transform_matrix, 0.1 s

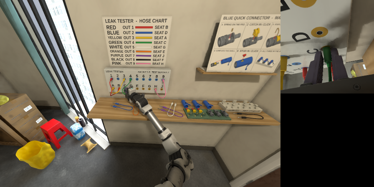R 925 79 981, 83 55 0, 0 0 -100, 17. Base. Camera 259 -5 1366, 84 -5 -54, -6 -100 0
matrix: 0.552 -0.001 0.834 0.925 -0.834 -0.003 0.552 0.079 0.002 -1.000 -0.002 0.981; gripper: 0.017
base: 0.000 0.000 0.000

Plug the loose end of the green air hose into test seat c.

matrix: 0.550 0.003 0.835 0.924 -0.835 -0.002 0.550 0.079 0.003 -1.000 0.002 0.982; gripper: 0.025
